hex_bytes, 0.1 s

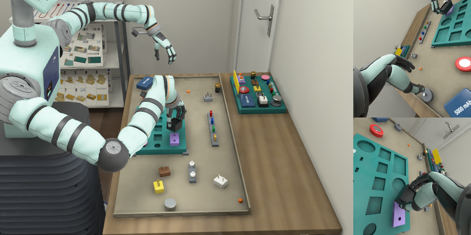R -15 781 1050, -6 99 -8, 56 10 82, 41, tips 13 10 105, 17 63 106, 3 63 105. L -61 721 1412, 0 100 0, -86 0 51, 49, tips 13 -8 105, 18 -70 106, 4 -70 106. Base. Camera 1670, -1 59 81, 100 1 0

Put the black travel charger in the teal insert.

8BE88A7FB8157F0738AC6800800800800800800800800800800800800800800800635800800800800800800800800800800800800
